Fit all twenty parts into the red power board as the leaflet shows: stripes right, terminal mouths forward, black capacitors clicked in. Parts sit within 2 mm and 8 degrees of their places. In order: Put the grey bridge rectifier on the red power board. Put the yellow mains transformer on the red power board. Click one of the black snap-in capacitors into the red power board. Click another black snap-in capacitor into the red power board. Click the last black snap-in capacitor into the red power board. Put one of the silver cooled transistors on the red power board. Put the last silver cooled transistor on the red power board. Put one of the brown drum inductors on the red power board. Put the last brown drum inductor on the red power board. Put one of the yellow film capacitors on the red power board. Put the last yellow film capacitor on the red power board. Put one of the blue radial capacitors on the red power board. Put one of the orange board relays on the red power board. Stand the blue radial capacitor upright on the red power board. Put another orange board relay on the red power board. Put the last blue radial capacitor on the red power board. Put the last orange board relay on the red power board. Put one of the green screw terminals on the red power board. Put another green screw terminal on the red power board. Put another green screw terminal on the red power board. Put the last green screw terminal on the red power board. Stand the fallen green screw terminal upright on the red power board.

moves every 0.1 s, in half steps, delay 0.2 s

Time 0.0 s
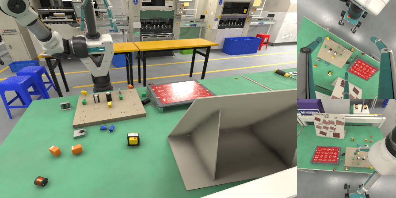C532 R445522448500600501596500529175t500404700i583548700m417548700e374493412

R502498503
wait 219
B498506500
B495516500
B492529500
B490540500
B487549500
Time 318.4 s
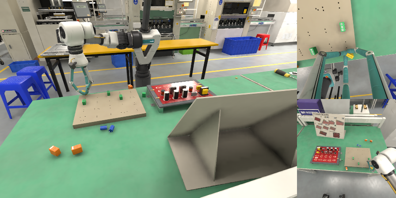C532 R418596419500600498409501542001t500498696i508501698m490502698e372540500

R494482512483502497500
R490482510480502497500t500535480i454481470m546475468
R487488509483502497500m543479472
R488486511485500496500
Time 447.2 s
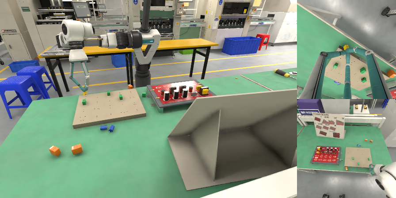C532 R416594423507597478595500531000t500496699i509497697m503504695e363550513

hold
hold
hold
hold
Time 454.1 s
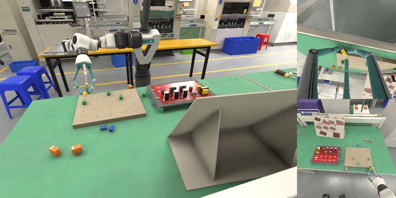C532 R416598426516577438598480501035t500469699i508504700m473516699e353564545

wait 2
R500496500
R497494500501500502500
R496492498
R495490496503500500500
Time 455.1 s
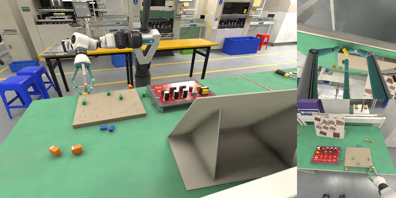C532 R415598425516578439598481501036t500469699i510505701m473516699e353564543

R494490495i490495495
R494488495503500500500i485493493
R492488493503500500500i480490492
R492486493503500500500i477488490
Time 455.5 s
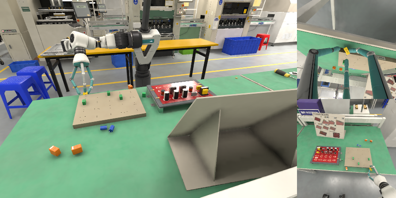C532 R414597424516579441598481501039t500469699i513508701m473516699e353563541

R491484491504500502500
R490484490i477487490
R490484490502502503500i477487491
R491484491502502503500i477487491
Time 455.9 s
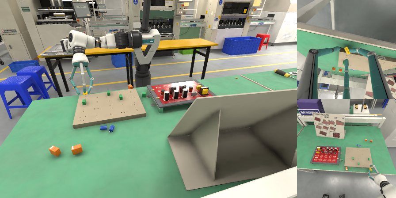C532 R414597424516581444598482501040t500469699i515509701m473516699e354562539

R492486493504502502500
R492486493504502502500
R494486492506502501500
R495486494507502502500
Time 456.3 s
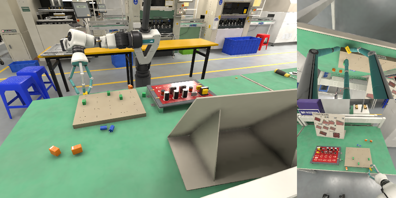C532 R414596423515583446599483500042t500469699i518510702m473516699e354561537

hold
R495486494505500504500
R495486494505500504500
R495486494507500502500
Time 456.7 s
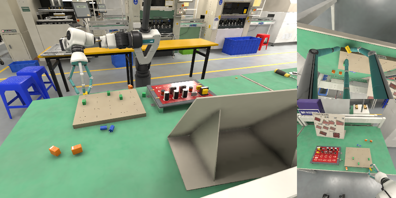C532 R414596423514585450599484499043t500469699i518511703m473516699e355560534

R495486494507502502500
R495486494507502502500
R495486494
R495486494504502502500
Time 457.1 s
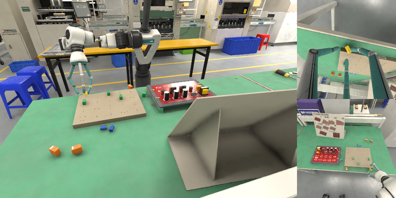C532 R414596422513588454599485499043t500469699i519511703m473516699e355558531

R495486494504500502500
R495486494504500502500
R495486494502500503500
R494486495502502503500
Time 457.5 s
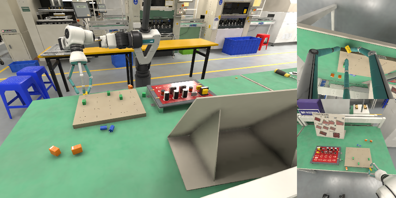C532 R414596422512590457599486498043t500469699i519511703m473516699e356557528

R495486494502502503500
hold
R495486494503502500500
R494486495503502500500
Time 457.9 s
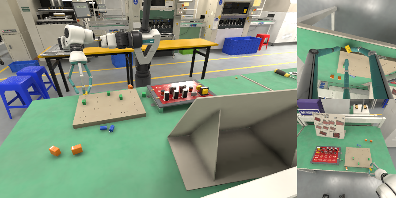C532 R414596422511591460599487498044t500469699i520511703m473516699e357556526

R495486494504500502500
hold
R495486494501500502500
R495488494501502502500
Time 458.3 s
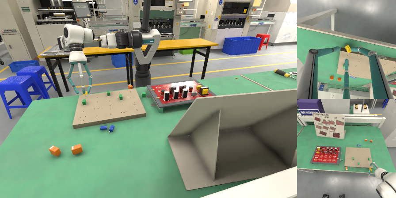C532 R414596422510592462599488498044t500469699i520511703m473516699e358556524

R495486494504502502500
hold
R495486494504502502500
hold
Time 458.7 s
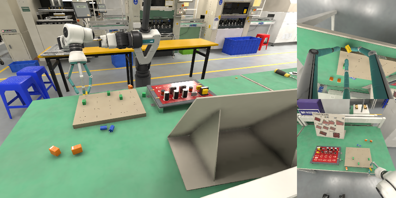C532 R414596422510593465599489497044t500469699i521511703m473516699e358555522

R495486494501500502500
R495486494501500502500
hold
hold
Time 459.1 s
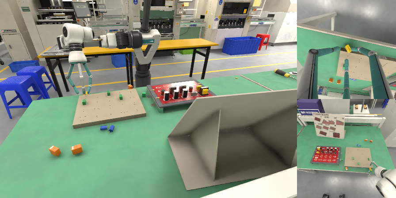C532 R414595421509594467599490497045t500469699i521512703m473516699e359554520

hold
hold
hold
hold
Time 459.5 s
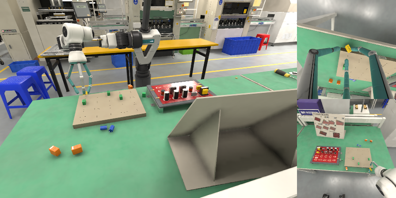C532 R414595421509594468599490497045t500469699i521512703m473516699e359554519

hold
hold
hold
hold
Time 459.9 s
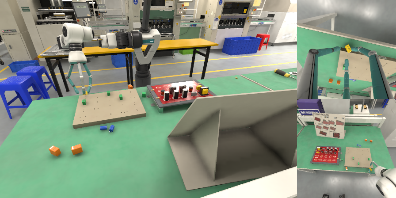C532 R414595421509594468599490497045t500469699i521512703m473516699e359554519

hold
hold
hold
hold
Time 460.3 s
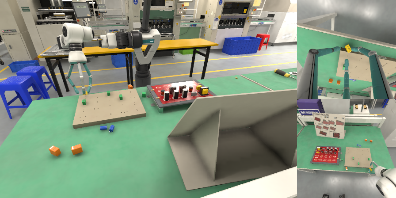C532 R414595421509594468599490497045t500469699i521512703m473516699e359554519

hold
hold
hold
hold
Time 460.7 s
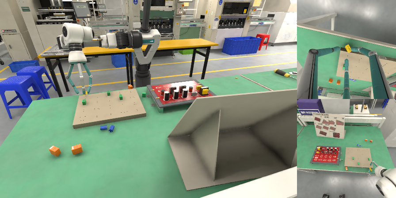C532 R414595421509594468599490497045t500469699i521512703m473516699e359554519

hold
hold
hold
hold
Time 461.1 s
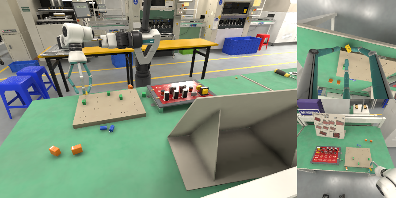C532 R414595421509594468599490497045t500469699i520513703m473516699e359554519

hold
hold
hold
hold
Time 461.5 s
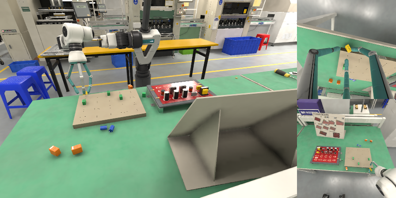C532 R414595421509594468599490497045t500469699i520513703m473516699e359554519

hold
hold
hold
hold
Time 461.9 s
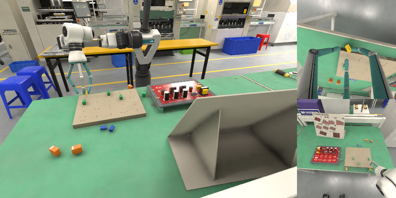C532 R414595421509594468599490497045t500469699i520513703m473516699e359554519

hold
hold
hold
hold
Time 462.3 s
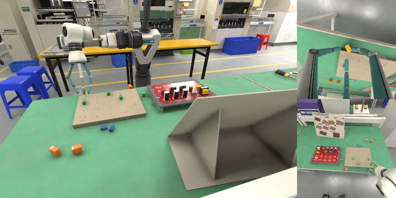C532 R414595421509594468599490497045t500469699i520513703m473516699e359554519

hold
hold
R494488495
R491488491
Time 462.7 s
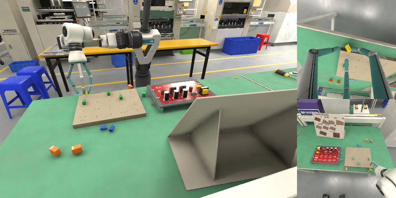C532 R414595421509594468599490497045t500469699i520513703m473516699e359554519

R489488491
R489488491
R489488491498502501500
R489488491
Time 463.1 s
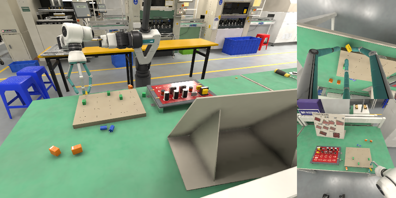C532 R414595421509594468599490497046t500469699i522515704m473516699e360553519

R489488491
R487486489
hold
R487486489
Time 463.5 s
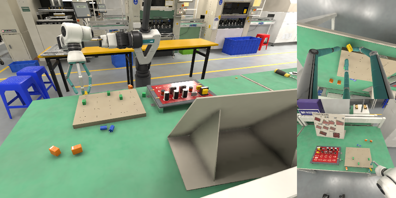C532 R413595420508594468599490497048t500469699i524517704m473516699e360553519

R486486491
R486486491
hold
hold
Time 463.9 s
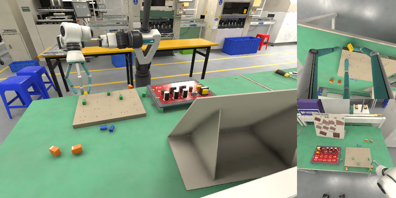C532 R413595420509595468599490497051t500469699i527519705m473516699e360553518

R490488493
hold
hold
hold
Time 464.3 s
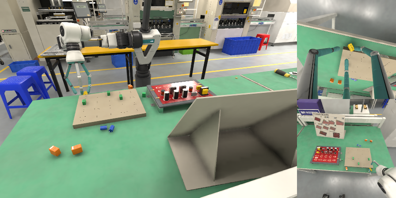C532 R412595419509594468599490497051t500469699i528520705m473516699e360553518

hold
hold
hold
hold
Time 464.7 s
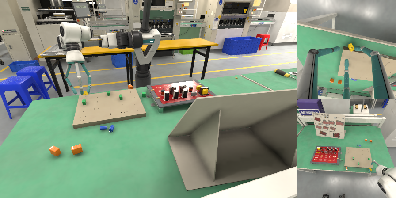C532 R412595419509594468599490497052t500469699i528520705m473516699e360553518

hold
hold
R496494501
R503498508
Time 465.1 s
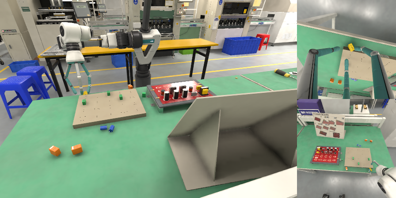C532 R412595419509594468599490497052t500469699i528520705m473516699e360553518

R509504516
R514506519
R517508523
R517510523
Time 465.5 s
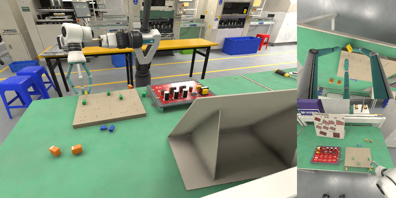C532 R414596421508594468599490497045t500469699i520516703m473516699e360553519

R515508521i479485491
R511506519i482488492
R506498515i484490492
R502492516
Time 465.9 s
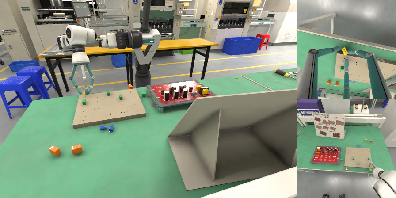C532 R416598424508594467599490497034t500469699i504506699m473516699e359554521

R497484517i489492494
R496480518499502498500
R493482515496508495500
R491488511495516489500
